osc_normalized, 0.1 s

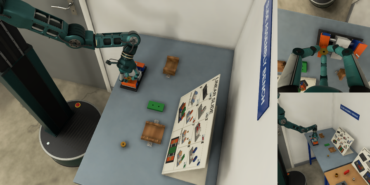R 489 225 79, 0 0 -100, 14 99 0, 25, tips 0 -21 152, 17 10 152, -19 11 152. Base. Camera 972 -386 1128, -31 44 -84, 87 49 -6

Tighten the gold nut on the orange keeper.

[-0.002, 0.002, 0.031, 0.000, 0.000, 0.000, 0.44, 0.000, -0.036, -0.003, 0.042, 0.028, -0.001, -0.031, 0.019, -0.004, 0.000, 0.000, 0.000]
